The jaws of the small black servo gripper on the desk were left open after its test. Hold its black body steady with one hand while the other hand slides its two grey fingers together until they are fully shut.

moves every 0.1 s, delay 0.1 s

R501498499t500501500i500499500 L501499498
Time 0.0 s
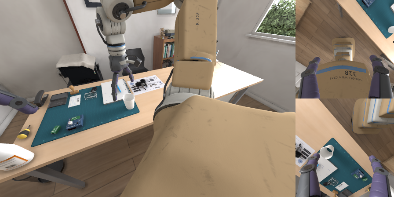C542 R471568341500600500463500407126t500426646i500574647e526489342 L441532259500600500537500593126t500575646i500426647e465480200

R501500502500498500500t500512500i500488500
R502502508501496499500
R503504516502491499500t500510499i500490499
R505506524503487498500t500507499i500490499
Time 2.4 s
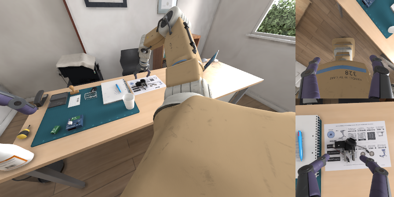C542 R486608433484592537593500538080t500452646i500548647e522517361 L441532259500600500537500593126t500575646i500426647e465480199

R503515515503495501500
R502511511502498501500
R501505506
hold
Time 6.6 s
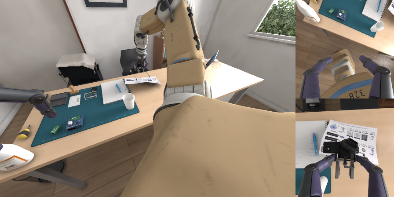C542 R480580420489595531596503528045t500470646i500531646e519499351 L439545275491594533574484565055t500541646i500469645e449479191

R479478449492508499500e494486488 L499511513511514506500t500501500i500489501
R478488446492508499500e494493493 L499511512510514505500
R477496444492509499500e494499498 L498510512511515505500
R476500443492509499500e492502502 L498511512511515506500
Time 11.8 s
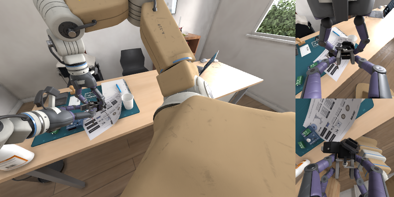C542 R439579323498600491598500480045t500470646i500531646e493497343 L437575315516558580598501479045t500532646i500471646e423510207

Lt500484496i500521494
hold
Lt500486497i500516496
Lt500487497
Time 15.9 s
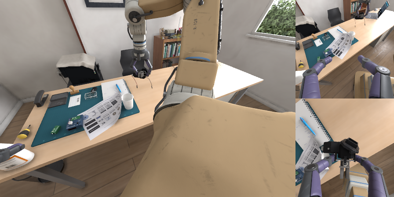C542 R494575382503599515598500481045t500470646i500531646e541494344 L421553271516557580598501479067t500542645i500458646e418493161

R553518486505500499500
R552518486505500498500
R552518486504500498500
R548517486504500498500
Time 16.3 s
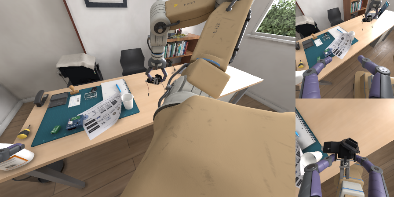C542 R515583377504598522598500481045t500470646i500531646e561499337 L421553271516557580598501479067t500542645i500458646e417493161

R544516487504500499500
R539515488503500499500e529514481
R534516490503500499500
R526517493
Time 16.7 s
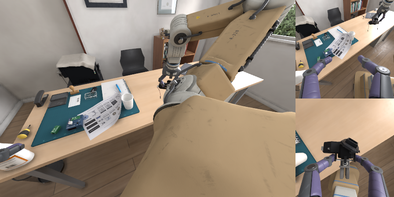C542 R532591373505596526598500481045t500470646i500531646e574505329 L421553271516557580598501479067t500542646i500458646e417493161

R519518494502500499500
R512520496501500499500
R508522497
R504524498
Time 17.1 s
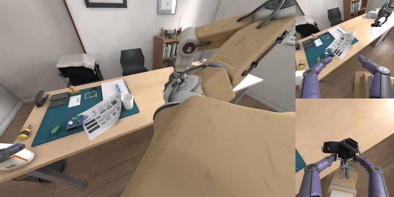C542 R539600371506596528598500481045t500470646i500531646e577510328 L421553271516557580598501479067t500542646i500458646e417493161

R502524499
R499524502501500500500
R497522506502500500500
R493520512504500499500
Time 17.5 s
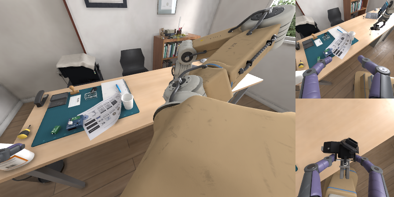C542 R540610372506596529598499481045t500470646i500531646e576516334 L421553271516558580598501479067t500542645i500458646e417493161

R491518516505500499500
R489518519506500499500
R490518518507500500500
R491517515506500500500
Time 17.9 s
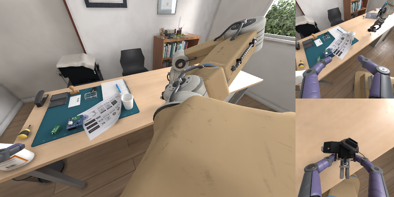C542 R536619379507593535598499481045t500470646i500531646e572522343 L421553271516558580598501479067t500542645i500458646e417493161

R493515511504500500500
R495512508503500500500
R498509505503500499500
R499505503
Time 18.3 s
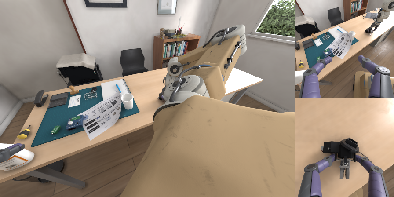C542 R533626384508591540598500481045t500470646i500531646e568526347 L421553271516558580598501479067t500542646i500458646e417493161

R499502501501500500500
hold
hold
Rt500532487i500454479
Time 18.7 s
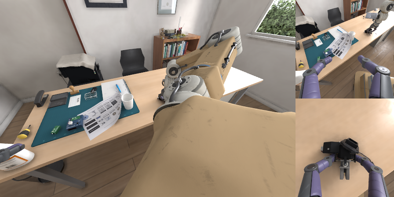C542 R533627385508591541598500481045t500470646i500531646e568527348 L421553271516558580598501479067t500542646i500458646e417493161

Rt500516495i500476493
Rt500499500i500500501
Rt500498500i500502500
Rt500496500i500504500
Rt500490500i500509499
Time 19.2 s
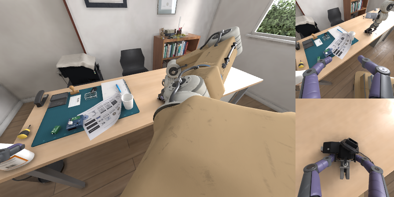C542 R533627385508591541598500481050t500467646i500534647e568527348 L421553271516558580598501479067t500542646i500458646e417493161

Rt500489500i500510499
Rt500493500i500506500
Rt500499500i500501500
R501496499t500498500i500502500
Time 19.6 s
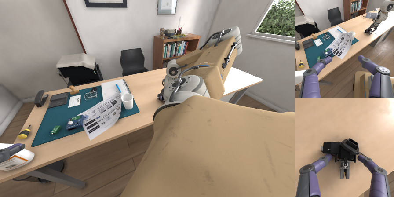C542 R533627385508591541598500481069t500457646i500543646e568527348 L421553271516558580598501479067t500542645i500458646e417493161

R500493499
R500487499
R499482499
R498475499
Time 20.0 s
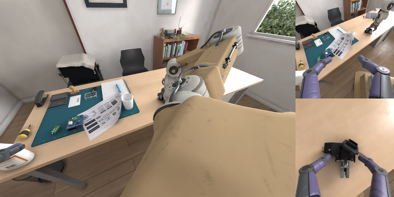C542 R533624385508591541598500481072t500456646i500544646e569525347 L421553271516558580598501479067t500542645i500458646e417493161

R497470499
R494466498
R491465497
R486468495499499501500e492482498
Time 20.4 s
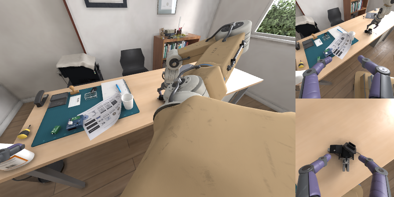C542 R530612385508591541598500481072t500455646i500544646e569520344 L421553271516558580598501479067t500542645i500458646e417493161

R479471494498496502500e487476498
R469476490497492503500e486481502
R461480487496490504500t500502500i500498500e485489507
R455484486494489505500t500507501i500493501e484495511
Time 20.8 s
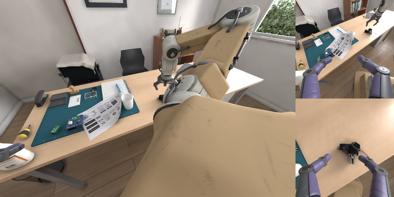C542 R520601382502592539599503488072t500455646i500544646e564512345 L421553271516558580598501479067t500542646i500458646e417493161

R451485485494488506500t500510500i500485499e481494511
R449485483494487507500t500505500i500495500e479494510
R450486483494487506500t500505500i500495500e479499513
R449488481493487506500t500512498i500485497e478506517
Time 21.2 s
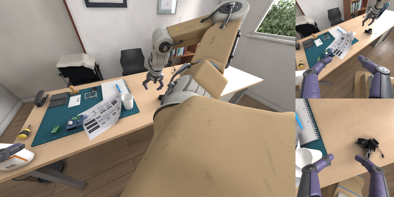C542 R497594375488595529599511507054t500464646i500535646e556510349 L421553271516558580598501479067t500542646i500458646e418493161

R450492480493487507500t500522495i500469491e477509517
R455498478495490506500t500499500i500502500
R459504475497493504500i500513503
R465510473
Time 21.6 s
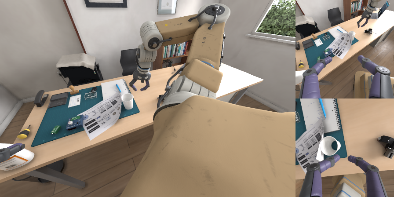C542 R480594368478596520597518519029t500474644i500520644e545513356 L421553271516558580598502479067t500542646i500458646e418493161

R468514472
R474516473
R478516475i500501500
R483514478
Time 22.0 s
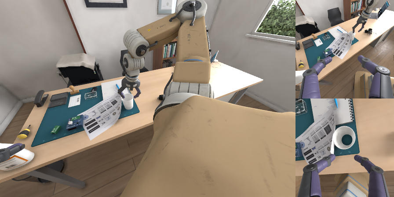C542 R468600357478596519596518520050t500467646i500533646e527508357 L421553271516558580598501479067t500542646i500458646e418493161

R486512482
R489509486
R492506489
R495503492
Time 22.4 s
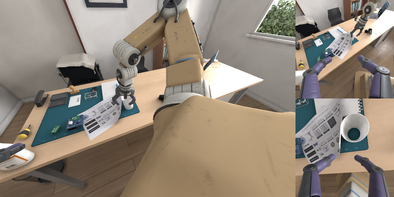C542 R462605351477596519596519520050t500467646i500533646e516506356 L421553271516558580598501479067t500542645i500458646e418493161

R497502494
hold
hold
hold
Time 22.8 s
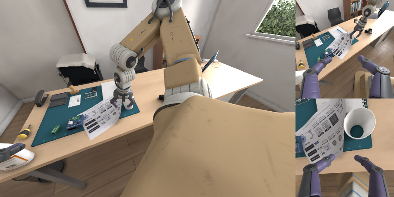C542 R461607349477595519596519520050t500467646i500533646e514506356 L421553271516558580598501479067t500542645i500458646e418493161

hold
R499503501502500502500t500501500i500499500
R496508504505501504500t500504499i500493499
R494513506509503506500t500500501i500499500
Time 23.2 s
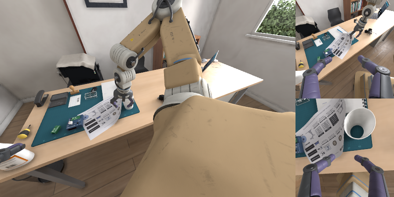C542 R460608350475595520596520521049t500467646i500533646e513507356 L421553271516558580598501479067t500542645i500458646e418493161

R492515506512504507500t500504500i500493499
R492516506512503508500t500502501i500498501
R493514505511502508500t500504499i500494499e468518499
R495511505508502506500t500504500i500497501e476518500
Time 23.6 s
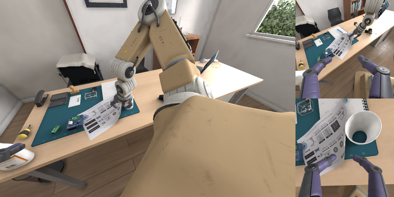C542 R457614353468588536594526520040t500471646i500527646e500511355 L421553271516558580598501479067t500542646i500458646e418493161

R496508503505501504500t500505500i500496500
R498503501503501502500i500497501
Rt500502500i500497500
Rt500507498i500489497
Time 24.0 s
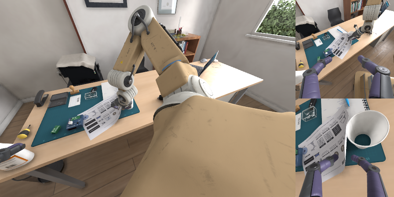C542 R455617355465584542594529520031t500476646i500523647e494514354 L421553271516558580598501479067t500542645i500458646e418493161

Rt500502499i500497499
Rt500506499i500492498
Rt500502502i500499502
hold
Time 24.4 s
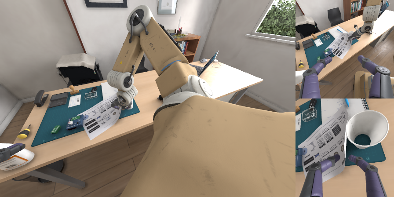C542 R455617355465584542594529520017t500482645i500515645e494514355 L421553271516558580598501479067t500542645i500458646e418493161

Rt500503501i500498502
Rt500505500i500496500
Rt500506500i500494500
Rt500506500i500494500
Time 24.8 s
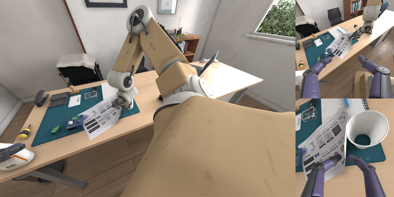C542 R455617355465584542594529520012t500485646i500513647e494514355 L421553271516558580598501479067t500542646i500458646e418493161

Rt500506500i500495500
Rt500506500i500494500
Rt500502499i500498499
Rt500506497i500490496
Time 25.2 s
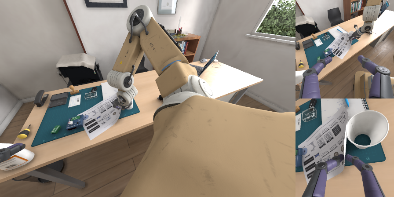C542 R455617355465584542594529520000t500492647i500508647e494514355 L421553271516558580598501479067t500542645i500458646e418493161

Rt500512494i500483491
Rt500515493i500479489
Ri500479490
hold
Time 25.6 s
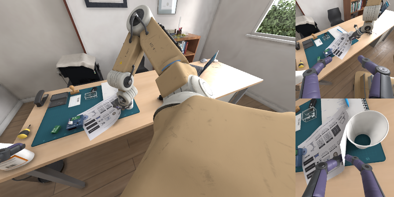C542 R455617355465584542594529520000t500492646i500507647e494514355 L421553271516558580598501479067t500542645i500458646e418493161

R500498499
R499496499
R497493498e503501502
R494488498e505501503
R492484498e504496500
R489479499
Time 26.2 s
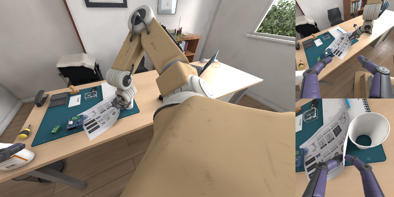C542 R453614355465584542594529520000t500492646i500507647e496513355 L421553271516558580598501479067t500542645i500458646e418493161

R487476499e505490497
R486473499e507490498
R486471499500500501500e509490498
R486470501498501503500e514489499
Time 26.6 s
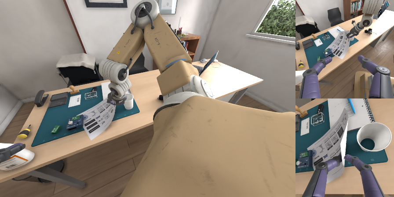C542 R448605355465584542594529520000t500492646i500507647e499509354 L421553271516557580598501479067t500542646i500458646e418493161

R486469502495503506500
R486466503492505508500
R486463505491506509500
R486462506491506510500
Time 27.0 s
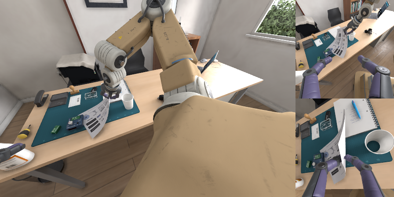C542 R442592356460584537591539512000t500492646i500507647e510505355 L421553271516557580598501479067t500542646i500458646e418493161

R486462507490506511500
R487461508490507511500
R489461509490507510500
R492461509493506509500
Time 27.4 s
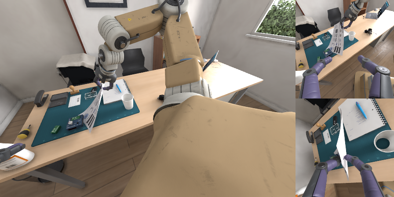C542 R435575360449581528584554495000t500492646i500507647e520506356 L421553271516557580598501479067t500542645i500458646e418493161

R494460510497505509500
R495459511500505508500
R497460512501505508500
R498463512501505507500
